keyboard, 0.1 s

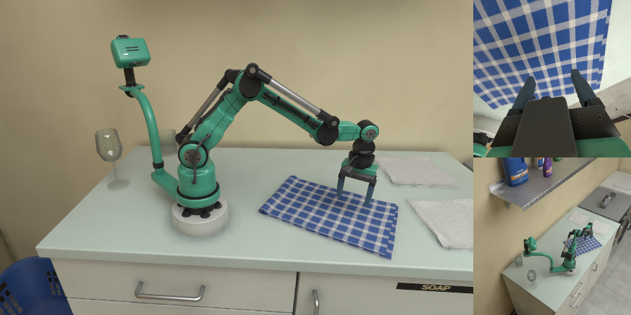R 292 414 610, 0 100 0, 82 1 -57, 58. Camera 484, -1 44 90, 100 2 0

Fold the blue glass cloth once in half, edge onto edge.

> d14 r4 s11 x4
